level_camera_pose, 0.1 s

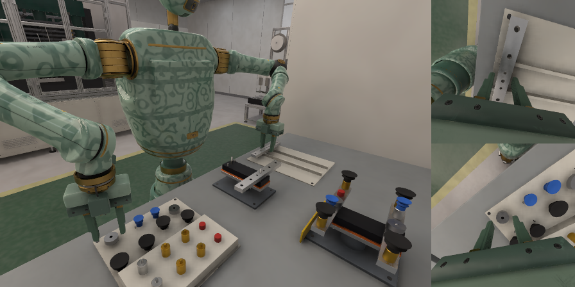R -226 352 344, 1 100 0, 91 0 41, 41. L 238 364 849, 0 100 0, 72 1 -69, 37. Base. Camera 393, 1 38 92, 100 -2 0
R444588336501600500591500541041 L560591462500600500572501431037 B500500500

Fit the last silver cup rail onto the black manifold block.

L560591462500600501572500431000
